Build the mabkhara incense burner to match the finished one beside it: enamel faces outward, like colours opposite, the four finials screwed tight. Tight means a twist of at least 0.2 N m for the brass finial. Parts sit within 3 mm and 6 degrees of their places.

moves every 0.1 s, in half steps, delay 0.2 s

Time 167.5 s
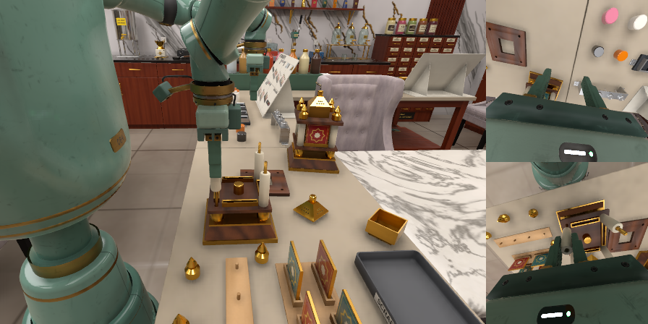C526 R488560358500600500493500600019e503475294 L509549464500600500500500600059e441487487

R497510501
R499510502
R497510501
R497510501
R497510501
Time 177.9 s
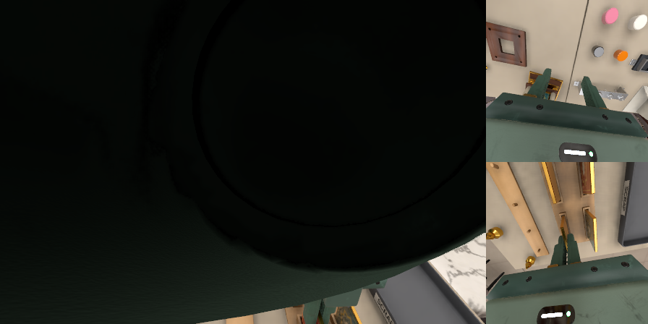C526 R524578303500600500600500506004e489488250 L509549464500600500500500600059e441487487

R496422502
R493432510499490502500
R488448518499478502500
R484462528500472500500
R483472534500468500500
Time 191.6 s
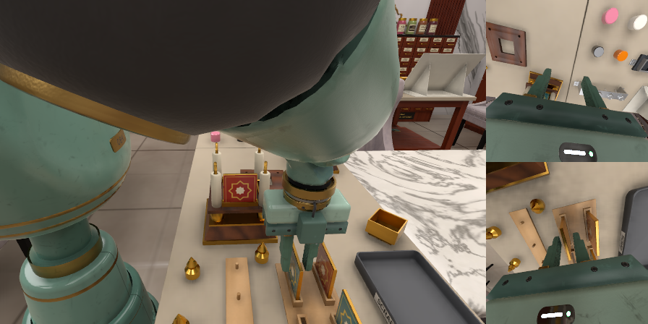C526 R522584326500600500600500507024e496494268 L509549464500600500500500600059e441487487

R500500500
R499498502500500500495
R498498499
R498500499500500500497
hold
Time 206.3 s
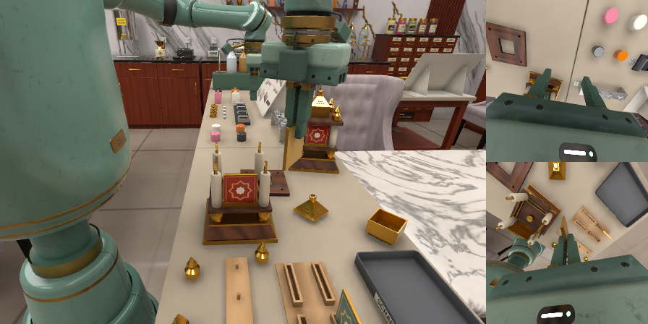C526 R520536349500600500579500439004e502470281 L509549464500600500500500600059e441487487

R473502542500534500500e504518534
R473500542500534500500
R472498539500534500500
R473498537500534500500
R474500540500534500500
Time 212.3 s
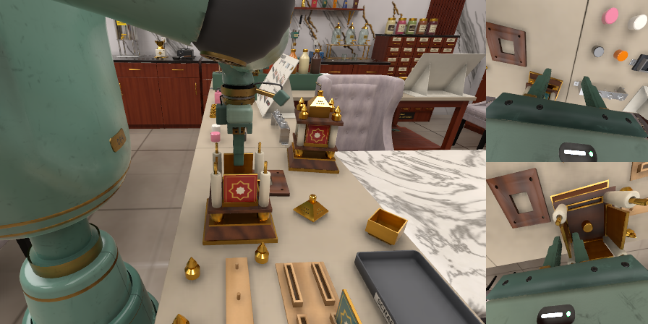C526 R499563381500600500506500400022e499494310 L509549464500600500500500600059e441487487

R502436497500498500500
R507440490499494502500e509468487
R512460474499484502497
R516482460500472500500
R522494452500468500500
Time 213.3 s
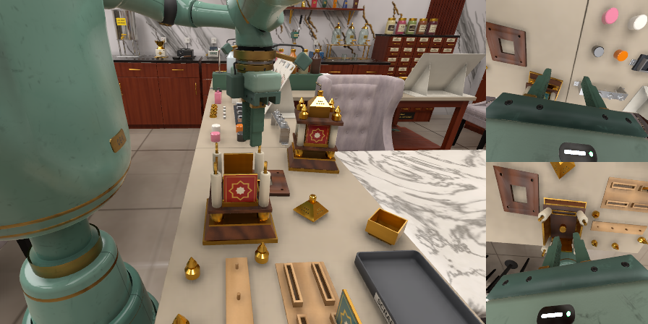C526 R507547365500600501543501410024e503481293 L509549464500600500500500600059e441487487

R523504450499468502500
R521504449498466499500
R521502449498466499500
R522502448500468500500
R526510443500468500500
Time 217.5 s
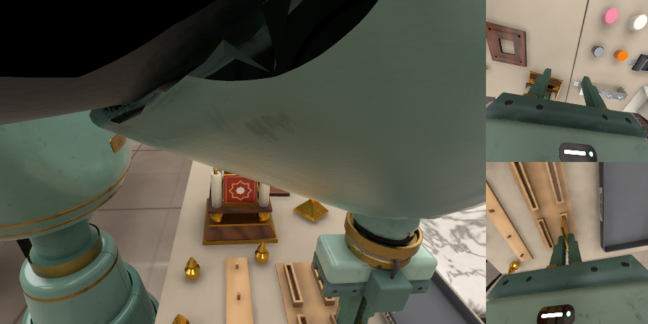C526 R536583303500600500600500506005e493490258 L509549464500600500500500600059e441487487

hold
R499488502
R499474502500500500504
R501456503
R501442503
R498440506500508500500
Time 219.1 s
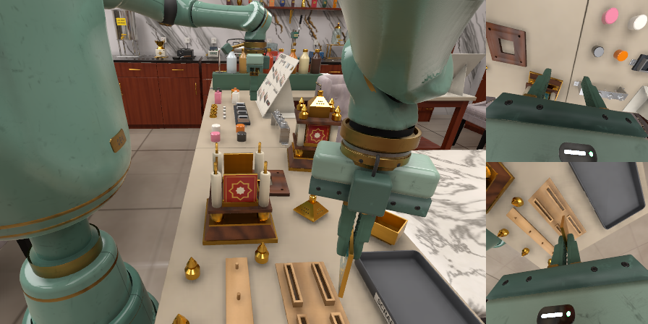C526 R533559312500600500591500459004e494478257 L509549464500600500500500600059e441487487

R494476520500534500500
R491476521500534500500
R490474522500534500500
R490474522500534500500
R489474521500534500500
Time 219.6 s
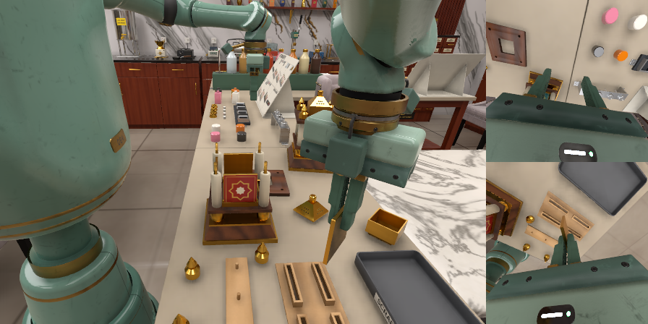C526 R531553318500600500573500431004e495476259 L509549464500600500500500600059e441487487

R490474522500534500500
R491476521500534500500
R491478521500534500500
R490476522502534501500
R492476523502534501500
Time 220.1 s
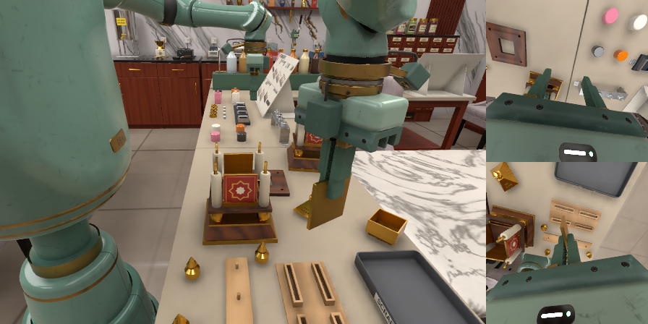C526 R529546324500600500546500411004e496475261 L509549464500600500500500600059e441487487

R492478523500534500500
R491484525500534500500
R491490528499534502500
R491494528500534500500
R491496525500534500500
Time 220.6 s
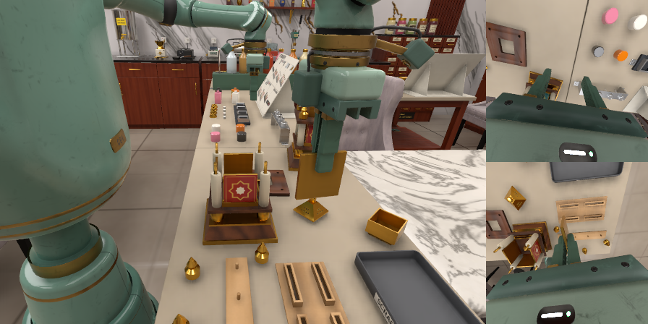C526 R527540330500600500514500401004e498474265 L509549464500600500500500600059e441487487

R492494523500534500500
R492492523500534500500
R490492522500534500500
R489492524500534500500
R487494523500534500500
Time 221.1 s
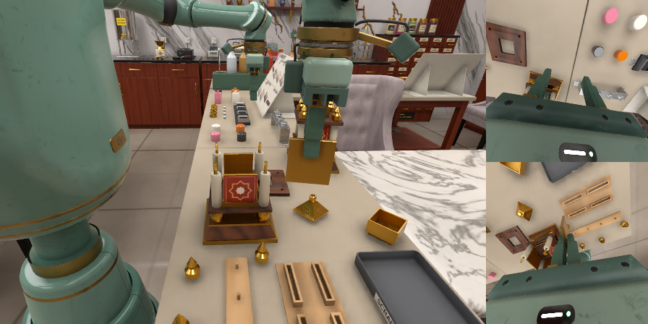C526 R524539337500600500480500402004e500476270 L509549464500600500500500600059e441487487

R490496522500534500500
R491496525500534500500
R491494525500536500500
R489494524500534500500
R489494524500534500500
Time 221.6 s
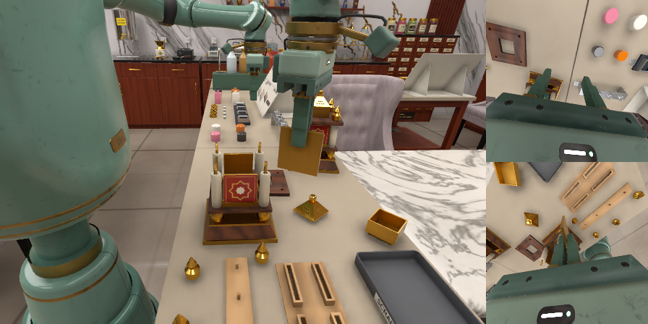C526 R522538344500600500449500414004e501477276 L509549464500600500500500600059e441487487

R491494525500534500500
R489494524500534500500
R488494526500534500500
R489494524500534500500
R489494524500534500500
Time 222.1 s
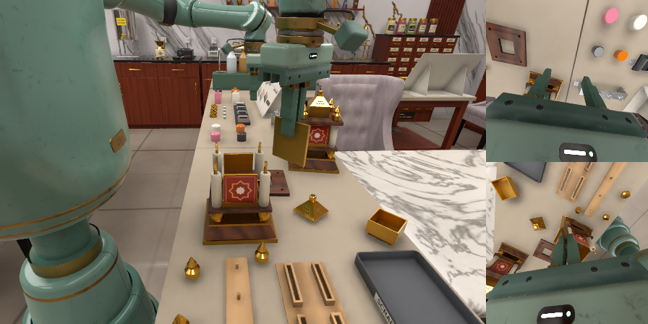C526 R519536351500600500424500436004e502479281 L509549464500600500500500600059e441487487

R488494526500534500500
R486496532500534500500
R483500537500534500500
R481502540501534498500
R481502540501534498500
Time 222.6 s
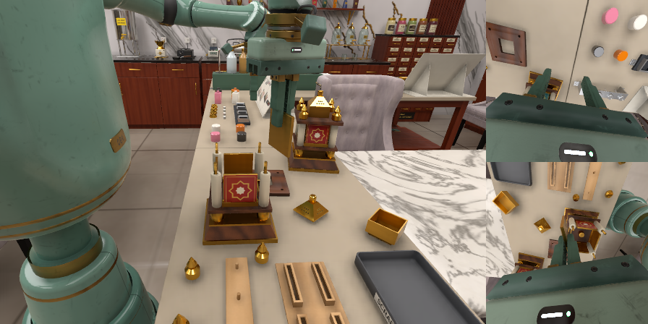C526 R516535359499600500407499464004e503481289 L509549464500600500500500600059e441487487

R482508538500532500500
R484516535500526500500
R491532525500516500500
R494544513
R497536505
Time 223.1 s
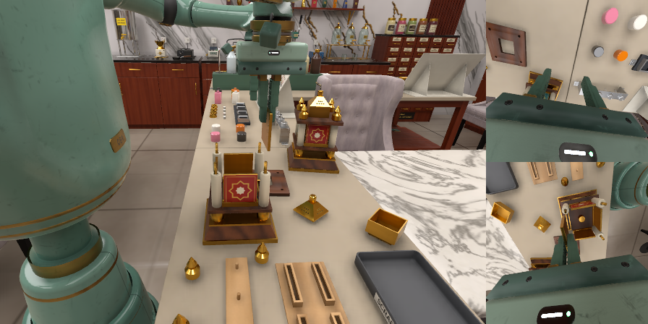C526 R511539370500600500400500492004e502486298 L509549464500600500500500600059e441487487

R499522502
R500510500
hold
R498498499
hold
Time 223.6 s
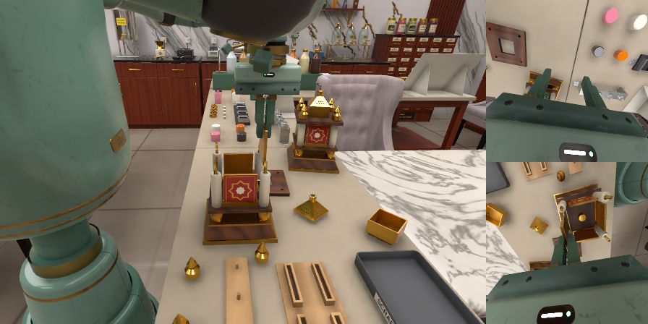C526 R511546371500600500400500493004e501490299 L509549464500600500500500600059e441487487

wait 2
R500502500
R500508500
R499516497
R499524497
R498530499
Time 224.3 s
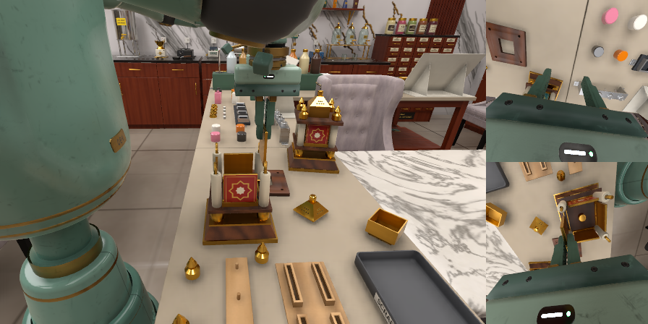C526 R511547371500600500400500493004e501491299 L509549464500600500500500600059e441487487

R497534501
R497534501
R497534501
R498530499
R498524499
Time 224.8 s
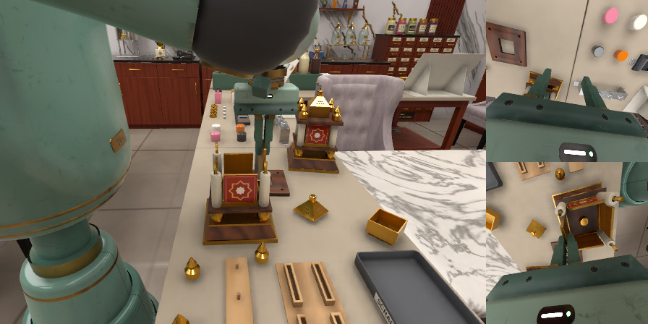C526 R510557371500600500400500493004e500497300 L509549464500600500500500600059e441487487

R498516499
R500510500
hold
hold
hold
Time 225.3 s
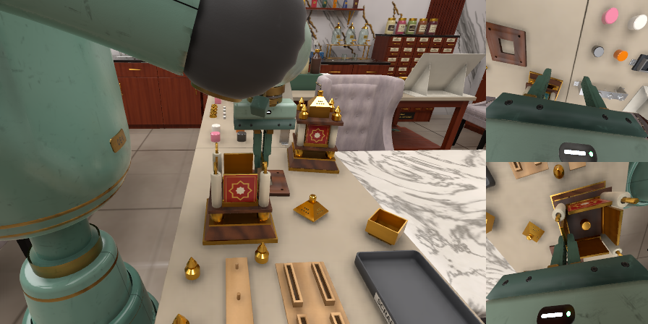C526 R510562371500600500400500493004e499500300 L509549464500600500500500600059e441487487

hold
R499500502
R499504502
R499506502
R500506500
R500506500
R500506500
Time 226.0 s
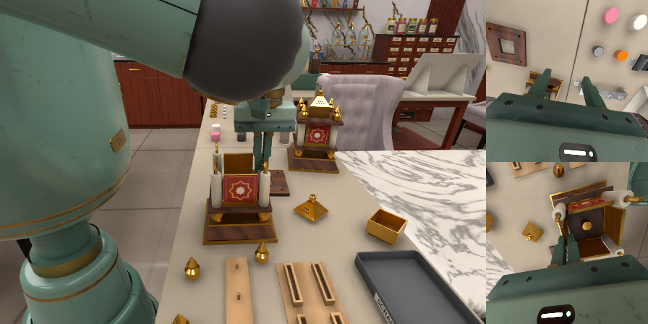C526 R510563371500600500400500493004e498500300 L509549464500600500500500600059e441487487

R498508499
R498508499
hold
R498502499
R500502500
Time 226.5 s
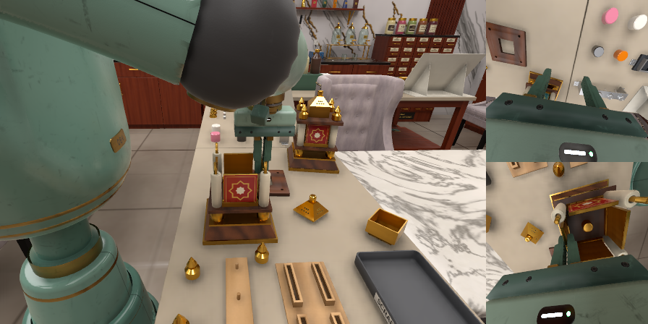C526 R511566371500600500400500493004e498502300 L509549464500600500500500600059e441487487

hold
hold
hold
hold
R500500500501500498518
hold
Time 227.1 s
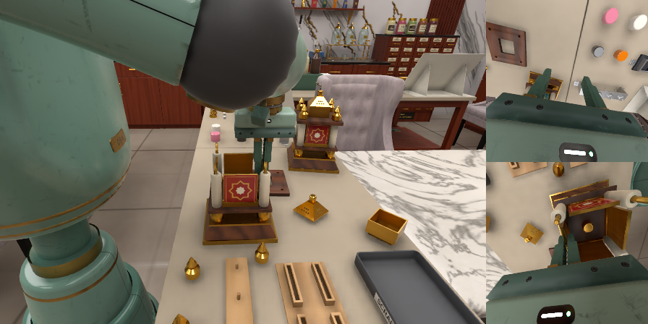C526 R511566371500600500400500493004e498502301 L509549464500600500500500600059e441487487

hold
hold
hold
hold
hold
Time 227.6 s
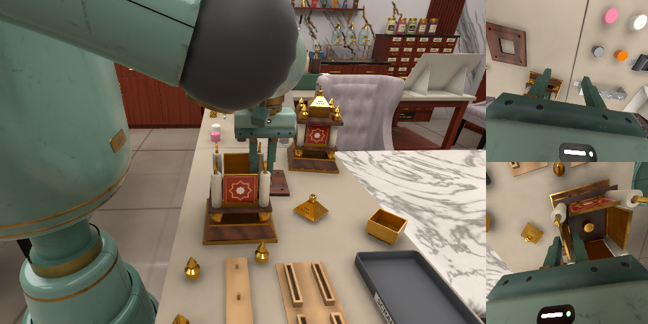C526 R511566371500600500400500493022e498502300 L509549464500600500500500600059e441487487

hold
hold
hold
R498490499500500500504
R497476501
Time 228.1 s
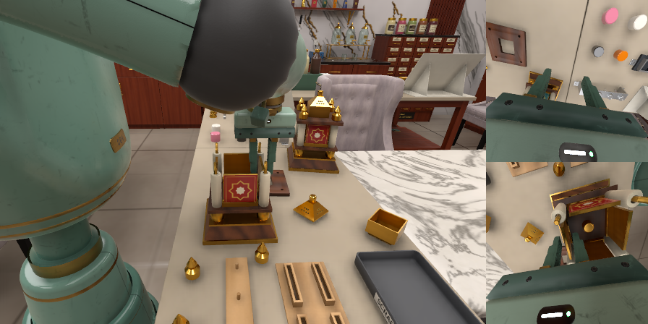C526 R511566371500600500400500493022e498502300 L509549464500600500500500600059e441487487

R498458499
R501442496500500500505 L499500497
R500434486 L501504491
R499438473499500502505 L503508481
R500462450 L504518464
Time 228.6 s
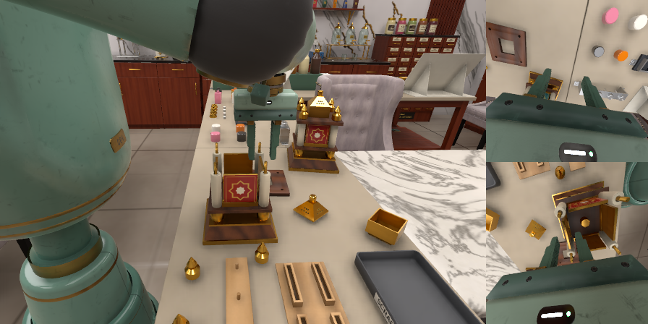C526 R511554370501600500400501494031e500495298 L510549463500600500500500600059e441487487

R499486428500500500505 L505528453
R496498414 L506530447
R494502415501500503503 L507530445
R494518425 L509532446
R497540443 L510530449
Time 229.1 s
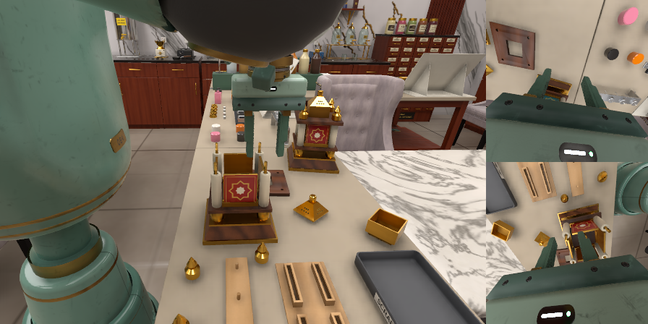C526 R510549351500600501400500493044e500492279 L511556451500600500500500600059e447492484

R500564464 L511530447
R500580481 L510530444
R499574490 L511530447
R499556494 L511530450
R498538496 L508530451
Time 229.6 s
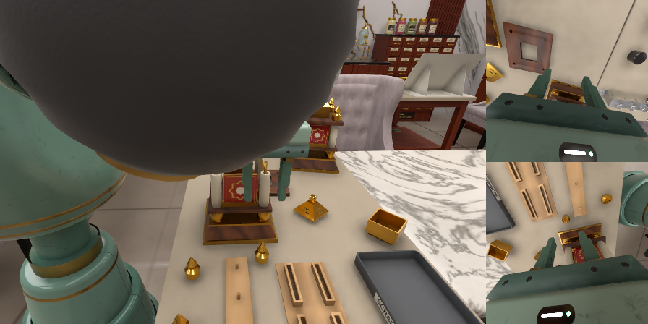C526 R510566341499600500400499493044e495501271 L514565436500600500500500600059e456499477

R498522499 L505532453
R501510498 L503536459
L503542466
L501546477
L498552484
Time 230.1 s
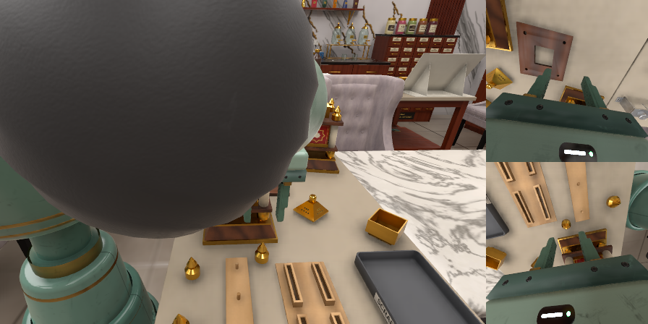C526 R510572341499600500400499493044e494504271 L516575424500600500500500600059e462506470

L499552490
L499550494
L499536494
L499520497
L500508500
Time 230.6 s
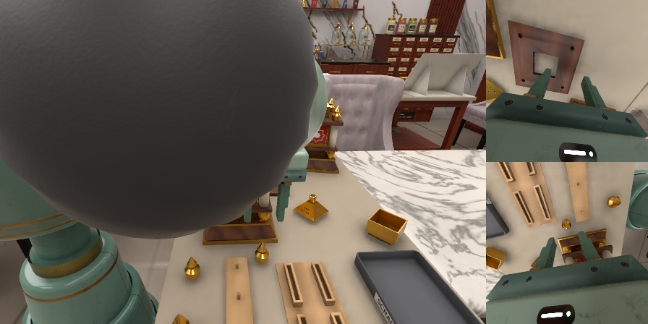C526 R510572341499600500400499493044e494504271 L516589422500600500500500600059e462513465

hold
hold
R497500501
R499504502 L498500499
R500508500 L498502499
R500510500 L498504499
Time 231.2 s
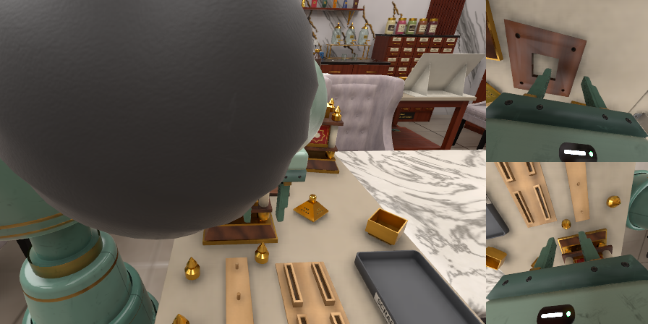C526 R510572341499600500400499493044e494504272 L516590421500600500500500600059e462513465

R500512500
R500512500 L498502499
R502510501 L498502499
R502510501 L500504500
R500510500
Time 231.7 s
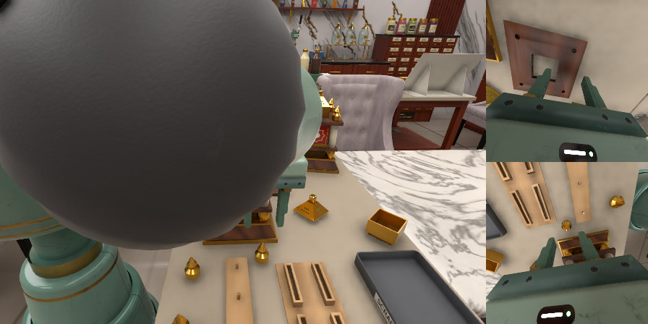C526 R510575341499600500400499493044e493506272 L516591421500600500500500600059e462514464

R500510500 L498502499
R500510500 L498502499
R498510499 L498504499
R498510499
R498510499 L500502500
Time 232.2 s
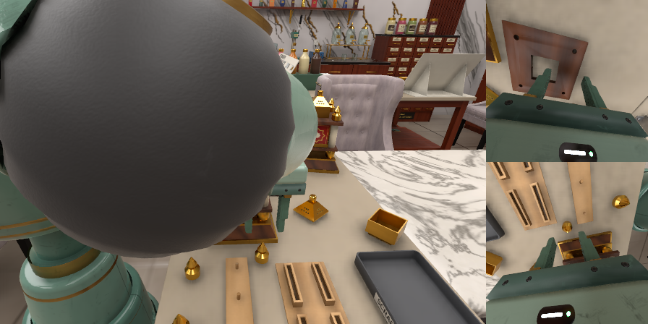C526 R510578341499600500400499493044e493508273 L516592421500600500500500600059e462514464

R499510502 L500502500
R499510502 L500504500
R498510499 L498504499
R498510499 L498502499
R498510499 L498502499
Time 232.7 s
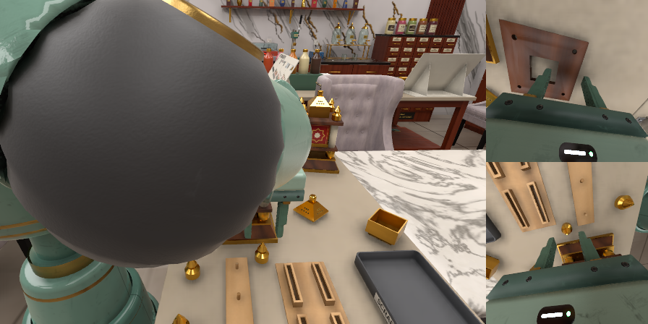C526 R510581341499600500400499493044e492509273 L516593421500600500500500600059e462515464

R499510502 L498502499
R499510502 L498504499
R497510501
R498510499 L500502500
R498510499 L500502500
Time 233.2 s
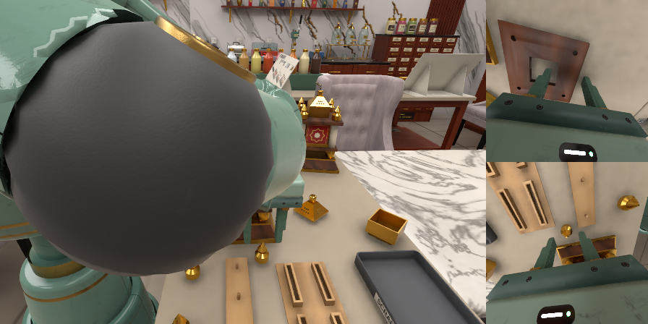C526 R510584341499600500400499493044e491511274 L516594421500600500500500600059e462515463

R499510502 L498504499
R499510502
R500510500 L497502501
R501510498 L500502500
R501510498 L500504500
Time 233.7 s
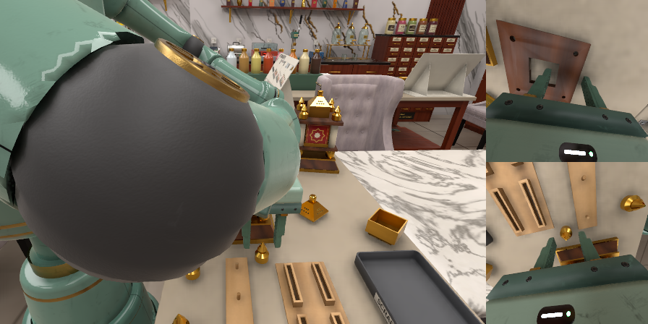C526 R510588341499600500400499493044e491513275 L516595421500600500500500600059e462516463

R500510500
R500510500 L498502499
R498510499 L498502499
R498506499 L500502500
hold
